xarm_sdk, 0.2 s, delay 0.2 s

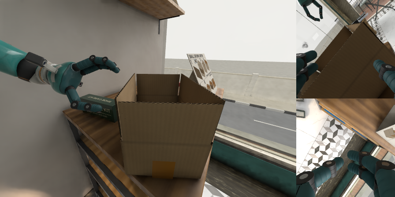R 412 -258 323, 24 3 -97, 96 12 24, 6, tips 0 -12 145, 12 11 147, -12 11 146. L 425 154 192, -12 -98 -13, -62 18 -76, 93, tips 0 56 145, 12 -55 147, -12 -55 147. Base. Head 8 24. Camera 200 13 267, 91 13 -41, 14 -99 0
right.set_servo_cartesian([411.6, -258.3, 323.1, 165.8, 0.1, 97.1])
right.set_gripper_position(37)
right.move_thumb(0.0, -11.9, 145.2)
right.move_index(11.5, 10.9, 146.9)
right.move_middle(-11.5, 10.6, 146.4)
left.set_servo_cartesian([424.6, 153.5, 191.6, -100.0, -39.2, 179.4])
left.set_gripper_position(629)
left.move_thumb(0.0, 55.7, 145.4)
left.move_index(11.5, -54.8, 146.6)
left.move_middle(-11.5, -54.6, 146.6)
base.move(0.0, 0.0, 0.0)
head.move(8.0, 23.9)

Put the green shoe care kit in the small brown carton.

right.set_gripper_position(40)
right.move_thumb(0.0, -12.2, 145.3)
right.move_index(11.5, 11.3, 146.4)
right.move_middle(-11.5, 10.9, 146.5)
left.set_servo_cartesian([418.6, 160.5, 170.1, -113.7, -6.6, 161.8])
left.set_gripper_position(628)
left.move_thumb(0.0, 55.6, 145.4)
left.move_index(11.5, -54.5, 146.6)
left.move_middle(-11.5, -55.3, 146.3)
base.move(0.0, -0.2, 0.0)
